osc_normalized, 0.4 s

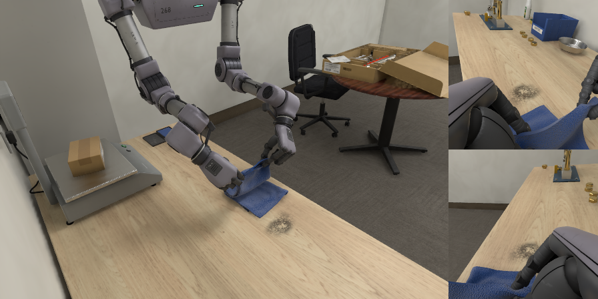R 511 -62 105, -17 61 -77, 99 10 -14, 2, tips 16 29 124, 20 47 124, 5 45 63, -12 43 56, -28 40 50. L 484 55 97, -13 -65 -75, -99 4 14, 2, tips 15 -28 124, 20 -46 124, 5 -45 63, -12 -43 56, -28 -40 51. Base. Camera 1152 -436 649, -77 39 -51, 49 87 -7

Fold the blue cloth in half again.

[-0.018, 0.007, 0.013, -0.004, 0.101, 0.013, 1.00, 0.000, 0.000, 0.000, 0.000, 0.000, 0.000, 0.000, 0.000, 0.000, 0.000, 0.000, 0.000, 0.000, 0.000, 0.000, -0.017, 0.006, 0.022, -0.022, 0.095, -0.013, 1.00, 0.000, -0.006, 0.000, 0.000, 0.000, 0.000, 0.000, 0.000, 0.000, 0.000, 0.000, 0.000, 0.000, 0.000, 0.000, 0.000, 0.000, 0.000]
